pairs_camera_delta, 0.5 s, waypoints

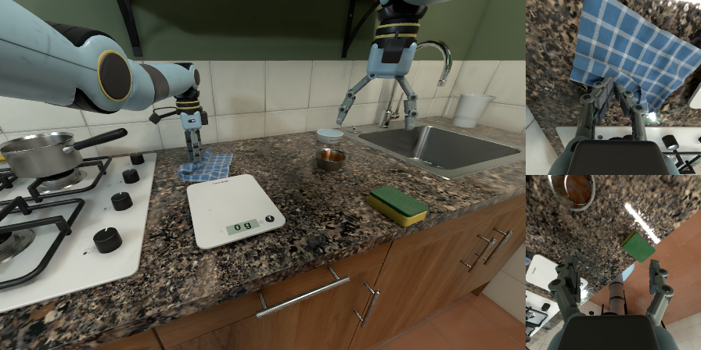R 228 -103 435, 0 88 48, 91 20 -36, 104. L -207 -54 655, 1 89 45, 39 41 -83, 3. Head 24 29. Camera 289, 0 -88 -48

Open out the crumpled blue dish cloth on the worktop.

R: position x=+0 y=-1 z=+0 rotation rx=+0.1 ry=+0.0 rz=+0.0 | L: position x=+0 y=+12 z=+7 rotation rx=+0.3 ry=-0.3 rz=+0.0 grip=+3
